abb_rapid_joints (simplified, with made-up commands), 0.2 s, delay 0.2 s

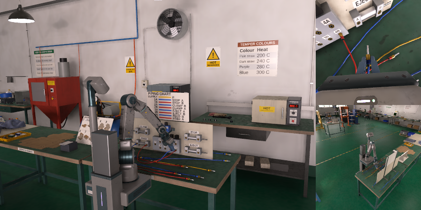R joints -33 11 -53 133 29 12 -21, 485 -141 942, 46 -20 -87, -41 -91 -1, 14. Torso joints 455. Base. Camera -1316 -1062 1625, 85 50 -16, 50 -87 -3
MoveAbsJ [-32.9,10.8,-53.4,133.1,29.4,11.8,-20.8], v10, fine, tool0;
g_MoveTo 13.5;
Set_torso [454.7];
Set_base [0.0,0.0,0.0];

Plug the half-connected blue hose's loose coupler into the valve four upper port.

MoveAbsJ [-17.5,10.1,-34.4,129.9,40.2,15.1,-44.4], v400, fine, tool0;
g_MoveTo 0.0;
